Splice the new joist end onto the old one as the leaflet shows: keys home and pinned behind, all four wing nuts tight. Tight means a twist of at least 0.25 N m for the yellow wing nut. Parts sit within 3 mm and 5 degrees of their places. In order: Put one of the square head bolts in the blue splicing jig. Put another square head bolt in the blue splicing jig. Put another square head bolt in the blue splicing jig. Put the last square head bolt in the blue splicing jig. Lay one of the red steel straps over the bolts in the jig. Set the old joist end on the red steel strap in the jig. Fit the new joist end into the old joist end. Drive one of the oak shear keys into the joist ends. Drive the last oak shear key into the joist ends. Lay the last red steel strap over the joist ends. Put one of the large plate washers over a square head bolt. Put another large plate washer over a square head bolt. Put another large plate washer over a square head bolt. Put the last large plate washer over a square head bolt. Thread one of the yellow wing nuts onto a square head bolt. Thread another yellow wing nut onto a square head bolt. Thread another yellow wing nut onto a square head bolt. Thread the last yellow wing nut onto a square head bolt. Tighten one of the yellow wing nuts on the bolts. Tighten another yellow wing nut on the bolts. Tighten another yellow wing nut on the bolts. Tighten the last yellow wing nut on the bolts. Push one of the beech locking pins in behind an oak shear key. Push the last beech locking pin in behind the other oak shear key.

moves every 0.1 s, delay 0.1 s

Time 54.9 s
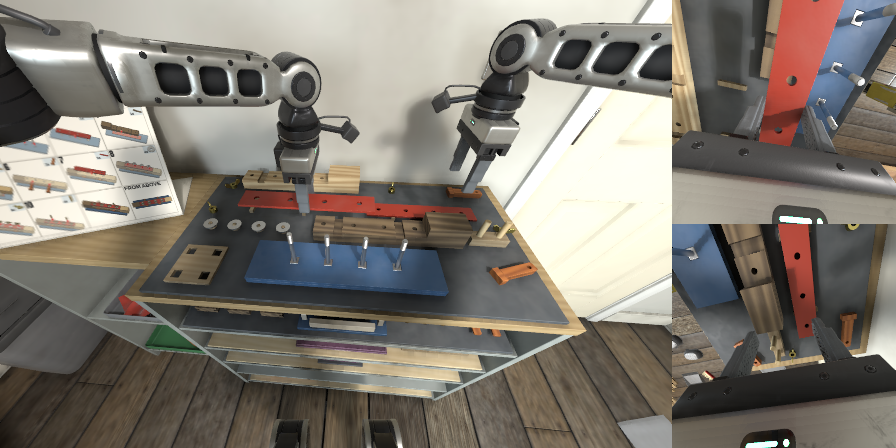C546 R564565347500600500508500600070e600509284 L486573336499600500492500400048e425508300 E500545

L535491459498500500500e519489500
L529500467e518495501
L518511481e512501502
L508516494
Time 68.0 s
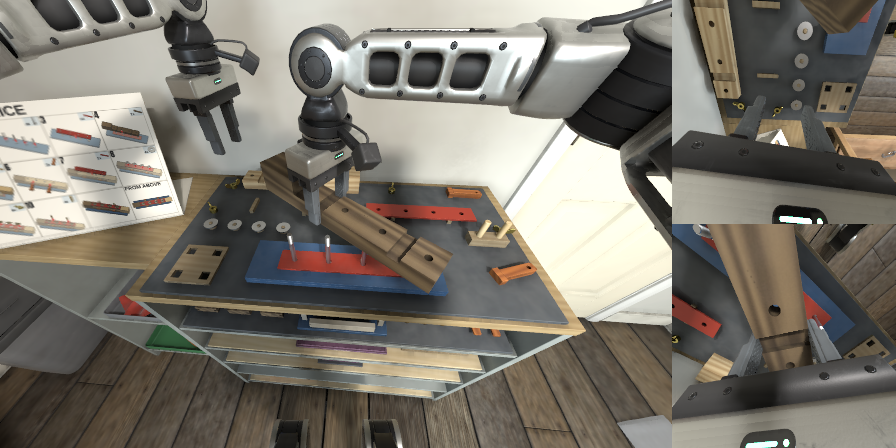C546 R494565322500600500438500422056e564510301 L444551357500600500474500404048e411505294 E500545

R480500492501467500500
R482506492501469500500
R485512492500473500500
R491518494500484500500
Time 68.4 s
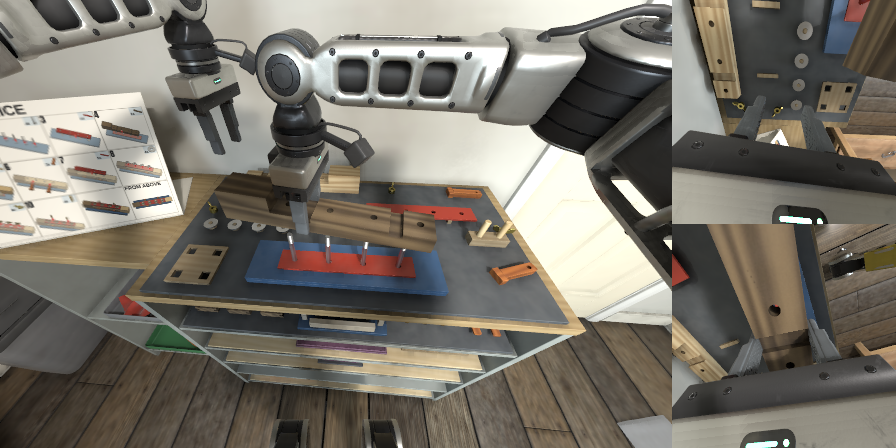C546 R486567319500600500482500402056e557512302 L444551357500600500474500404048e411505294 E500545

R497518498500495500500
R500512499 L500500500
hold
hold
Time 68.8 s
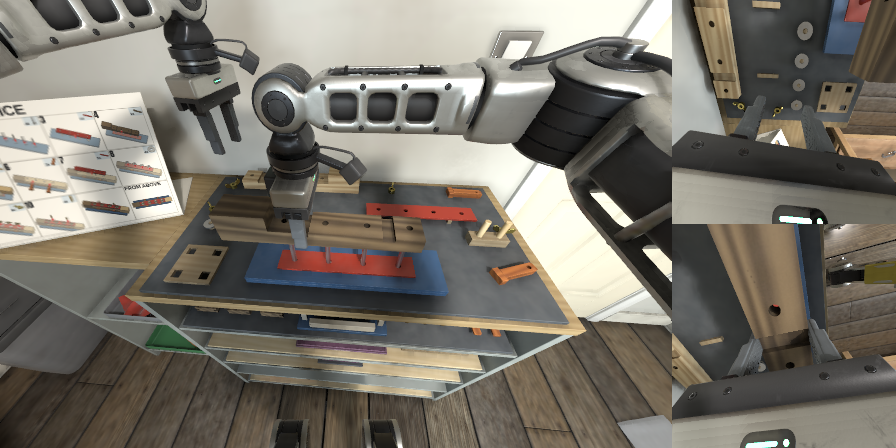C546 R484573317500600500491500400056e555516303 L444551357500600500474500404048e411505293 E500545

hold
R501499500500499500500
hold
R500499500
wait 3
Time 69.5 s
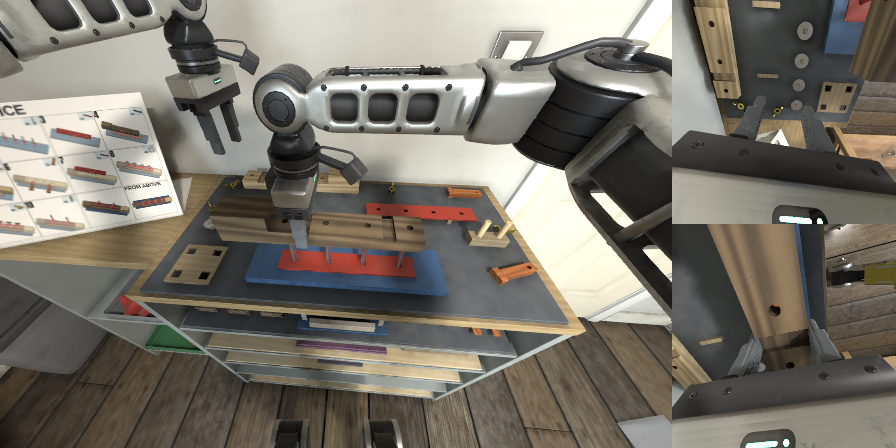C546 R485573317500600500492500400056e555517303 L444551357500600500474500404048e411505294 E500545

R500502500
R501506501
R501508501
R501508500
hold
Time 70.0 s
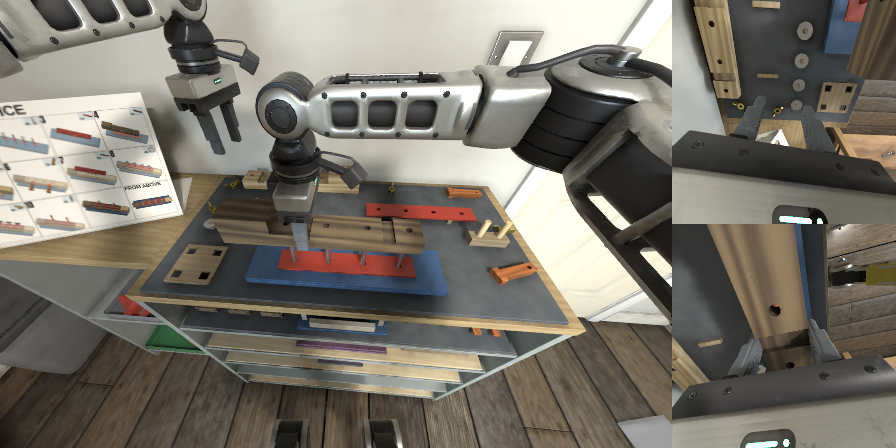C546 R485576318500600500492500400056e556518303 L444551357500600500474500404048e411505294 E500545

R500501500
hold
R500499500
R500500500
R501507500e501500500
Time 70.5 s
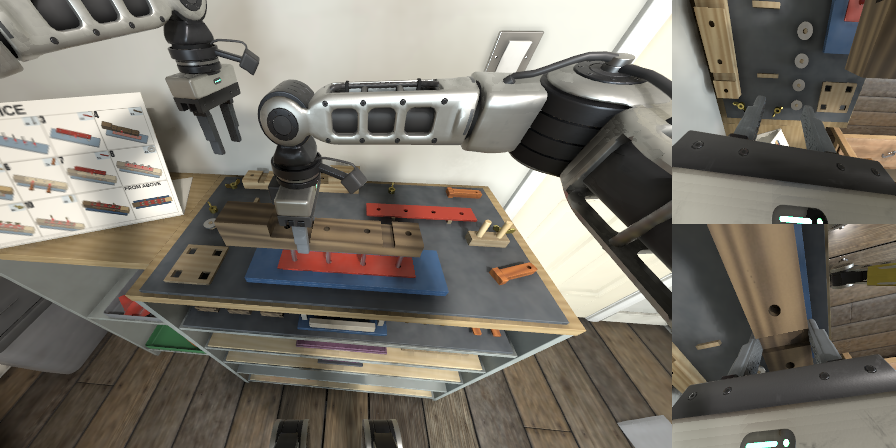C546 R485577318500600500492500400056e556519303 L444551357500600500474500404048e411505294 E500545

R501516501
R501522501
R500525501
R500524501
